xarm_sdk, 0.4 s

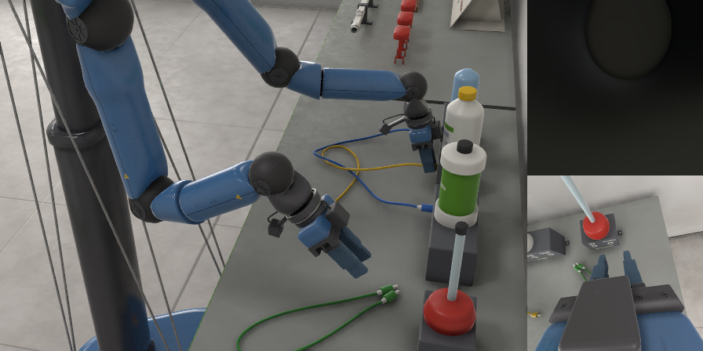R 558 -338 1055, 68 -1 -73, -1 -100 0, 30. L 657 304 856, 28 0 -96, 0 -100 0, 20. Base. Camera 663 -1331 1909, -22 80 -56, 97 24 -3
right.set_servo_cartesian([558.4, -337.6, 1054.9, 179.8, -42.9, -0.5])
right.set_gripper_position(275)
left.set_servo_cartesian([657.0, 304.3, 856.3, 180.0, -16.0, -0.1])
left.set_gripper_position(185)
base.move(0.0, 0.0, 0.0)

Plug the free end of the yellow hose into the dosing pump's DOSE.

right.set_servo_cartesian([557.9, -337.2, 1055.2, 179.8, -43.0, -0.5])
left.set_servo_cartesian([654.2, 304.7, 860.2, 180.0, -15.8, 0.0])
left.set_gripper_position(275)
base.move(-0.2, 0.0, 0.0)
